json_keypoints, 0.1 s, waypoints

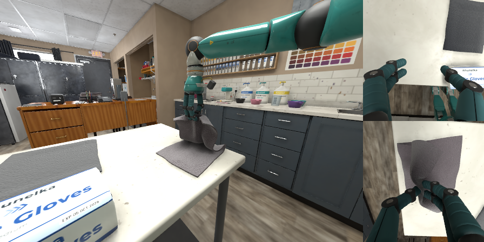R 499 -393 984, 0 0 -100, -11 99 0, 0, tips 0 -13 145, 12 4 147, -12 5 147. L 499 291 1117, 29 0 -96, 1 -100 0, 70, tips 0 44 146, 12 -42 147, -12 -43 147. Head -40 14. Camera 179 -60 1083, 74 -63 -25, -65 -76 0
{"right": {"points": [498.9, -393.6, 1104.3, 500.5, -403.3, 984.3, 498.3, -383.1, 984.3], "thumb": [0.0, -12.7, 145.4], "index": [11.5, 4.2, 147.2], "middle": [-11.5, 5.2, 147.1]}, "left": {"points": [463.4, 290.5, 1231.2, 499.2, 246.1, 1116.5, 498.4, 336.0, 1116.7], "thumb": [0.0, 44.2, 145.7], "index": [11.5, -42.5, 146.9], "middle": [-11.5, -43.1, 146.7]}, "head": [-0.702, 0.249]}

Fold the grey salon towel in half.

{"right": {"points": [509.9, -434.6, 1135.1, 510.5, -441.9, 1014.9, 508.8, -421.9, 1015.3], "thumb": [0.0, 3.9, 138.0], "index": [11.5, -9.9, 140.7], "middle": [-11.5, -8.2, 140.7]}, "left": {"points": [460.9, 290.7, 1231.3, 498.4, 246.7, 1117.2, 497.6, 335.6, 1117.3], "thumb": [0.0, 44.5, 145.7], "index": [11.5, -42.8, 146.9], "middle": [-11.5, -42.7, 146.7]}, "head": [-0.699, 0.248]}
